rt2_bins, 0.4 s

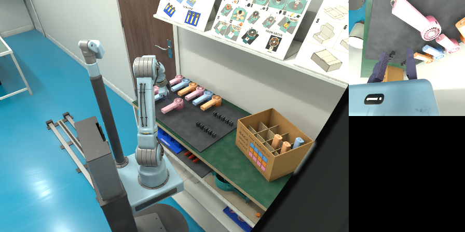R 340 366 163, 24 -9 -97, 51 86 4, 41. Base. Camera -178 -881 1085, 32 71 -63, 89 -46 -7

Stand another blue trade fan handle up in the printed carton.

0 91 206 102 113 107 208 110 128 128 128
